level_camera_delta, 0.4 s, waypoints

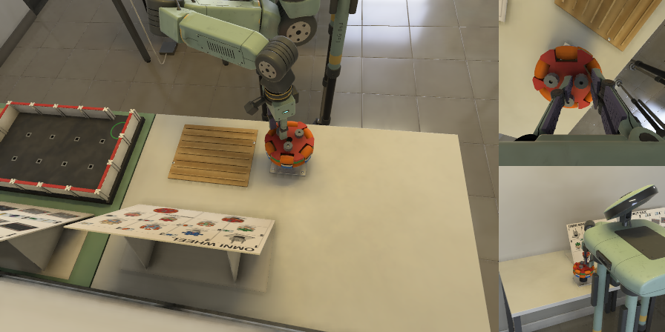R 4 699 491, 0 100 0, -35 0 94, 32. Base. Camera 838, -10 88 47, 99 12 0

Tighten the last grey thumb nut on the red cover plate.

R500500500500390501500 B500500500
